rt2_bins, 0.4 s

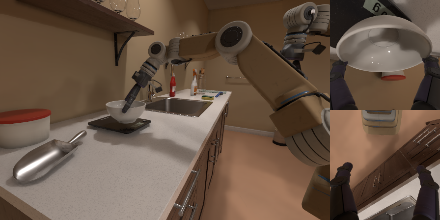R 279 55 1095, 0 0 -100, 0 100 0, 126, tips 0 -74 146, 0 74 147. L 490 609 1010, 6 55 -83, -99 12 0, 126, tips 0 80 142, 0 -80 142. Camera -121 669 1137, 91 -34 -23, -34 -94 3

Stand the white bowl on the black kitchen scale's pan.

0 128 128 128 128 128 128 0 128 128 128 128 128 128 153 139 128 128 128 71 0 128 128 128 128 128 128
